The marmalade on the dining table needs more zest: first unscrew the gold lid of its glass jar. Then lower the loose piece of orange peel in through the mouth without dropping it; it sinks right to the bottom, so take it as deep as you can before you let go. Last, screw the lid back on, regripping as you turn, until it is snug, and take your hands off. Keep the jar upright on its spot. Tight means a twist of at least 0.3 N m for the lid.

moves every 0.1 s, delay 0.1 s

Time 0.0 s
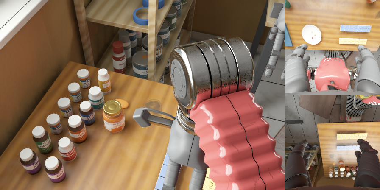C548 R586627397500600500467500406126t518426647i518574647m482574647r482426647e659605388 L519616311500600500533500595126t518574647i518426647m482426647r482574647e544597244

R501499500 L501499500
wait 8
R500499500500500501500 L500499500
R499502501498500503500t500504500i500496500m500496500r500504500 L497507506503503503500t500496500i500504500m500504500r500496500
R497507503497500507500t500507500i500493500m500493500r500507500 L494516513507506506500t500493500i500508500m500508500r500492500
R494513506495499511500t500510500i500490500m500490500r500510500 L491524519510508508500t500490500i500510500m500510500r500490500e486505481
R492518508492499515500t500510500i500490500m500490500r500510500 L488528522512510510500t500490500i500510500m500510500r500490500e475513480
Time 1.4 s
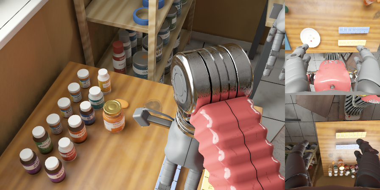C548 R585629397495600498467496406124t518430647i518570647m482570647r482430647e661607390 L517620314496600505537497593124t518570647i518430647m482430647r482570647e542597242

R489524510490500519500t500509500i500490500m500490500r500510500 L487531524513510511500t500491500i500510500m500510500r500490500e466521482
R486527511489500522500t500507500i500490500m500490500r500510500 L487531524513510510500t500493500i500509500m500509500r500491500e466524484
R485526511489500522500t500505500i500489500m500489500r500511500 L489528522512510509500t500495500i500504500m500504500r500496500e470525488
R485525510489501520500t500505500i500489500m500489500r500511500e512558527 L489526520511509509500t500499500e475523489
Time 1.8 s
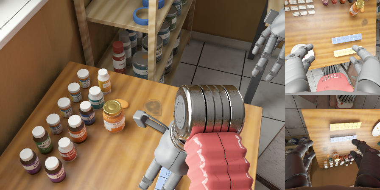C548 R580639401469594484472475407099t518442647i518557647m482557647r482443647e669624402 L511634325484596524551488585099t518558647i518443647m482443647r482557647e530605234

R484523510489501518500t500506500i500489499m500489499r500511499e514546515 L489525519511509509500t500495501i500516500m500516500r500484500
R484522509489502518500t500507500i500491496m500491496r500509496e517534504 L490525519511509509500t500503500i500501500m500501500r500499500
R483522510489502519500t500508500i500496499m500496499r500504499e518530499 L490525519511509509500t500500499i500499500m500499500r500501500
R479524511488503518500t500508498i500497497m500497497r500503497 L488527520511509509500t500499499
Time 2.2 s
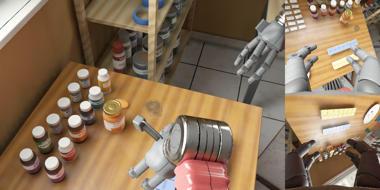C548 R572650405443577470481453414079t518449647i518544646m482544646r482456646e675645410 L506645334476588541564483575086t518555648i518452647m482452647r482548647e521613230

R475526512486504518500t500503499i500496499m500496499r500504499 L488529521511509509500
R469527513484505517500t500509499i500480494m500480494r500520494 L488530522512509510500
R464528514483505515500t500500501i500500499m500500499r500500499 L487531523513510510500
R457526512483506510500t500502497 L485531524513511510500
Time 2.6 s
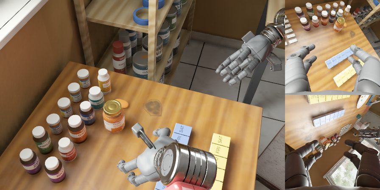C548 R560660410424551461493433426063t518457646i518536643m482536643r482464643e679656410 L501658344471576558576481562092t518554646i518446647m482446647r482554647e515622228

R453522510484507504500 L484532525513511511500
R451516507487507497500 L486530526513511511500
R450512504489507491500i500502500m500502500r500498500 L487530527512510511500
R451509500493507485500 L487528526511508509500e488531512
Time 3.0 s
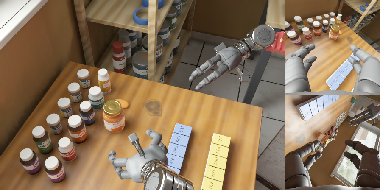C548 R540670414417536458492417444065t518459643i518540643m482540643r482460643e667661419 L494672356472559576588484545092t518554646i518446647m482446647r482554647e507634229

R452508499495507481500 L487526527509507507500
R453506499498509479500e425532516 L486524527508507507500
R453504497501510477500e418518508 L487525530508507507500
R453502494504510475500e414503500 L486525530509507507500
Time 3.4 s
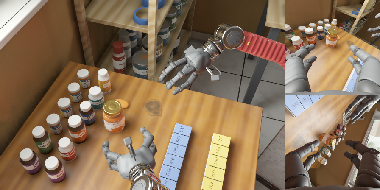C548 R519675414425553462466418454066t518459643i518541643m482541643r482459643e639674428 L488684368475544586594489533092t518554646i518446647m482446647r482554647e503647236

R454505493505510474500e415493492 L485526532509507507500
R460504493507509476500e424484485 L486523530508506507500
R462503491508509476500e427477478 L489521529508506507500
R461505491509509476500 L489518524507505506500
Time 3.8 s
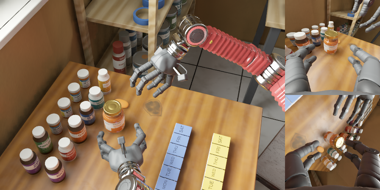C548 R500678412445579475434440456066t518459643i518541643m482541643r482459643e604672425 L483694382481531593598495521092t518554646i518446647m482446647r482554647e502663246

R464505492510509478500 L491512518506503504500
R469504492510508480500 L496505511
R472505492510506482500 L499502504501501501500
R479505494508505486500
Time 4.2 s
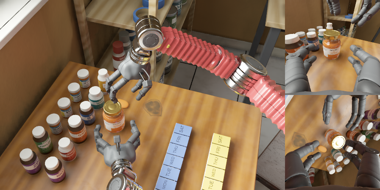C548 R485681409472596491413471460066t518459643i518541643m482541643r482459643e575661411 L479701390485523596599500516092t518554646i518446647m482446647r482554647e504673254

R486503496506504490500
R490502498505503493500
R491501498504502494500
R495500497502501496500
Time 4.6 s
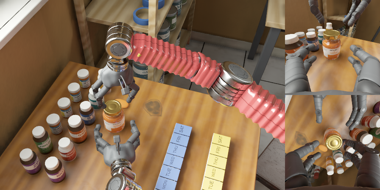C548 R478683408488599501407490463066t518459643i518541643m482541643r482459643e560654395 L479701390485523596599500515092t518554646i518446647m482446647r482554647e504672254

R499499499
hold
hold
hold
